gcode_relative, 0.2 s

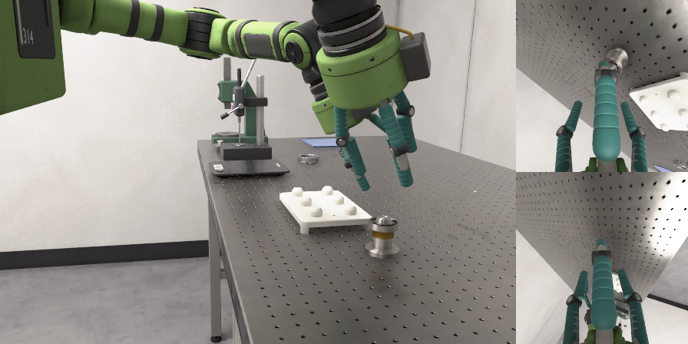R 526 -136 202, 42 22 -88, -78 -40 -47, 60. L 600 74 137, 46 -12 -88, -85 22 -48, 77. Camera 291 -625 310, 16 96 -23, 99 -17 0

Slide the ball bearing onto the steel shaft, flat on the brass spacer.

T2 G91 G1 X-15.5 Y4.5 Z12.1
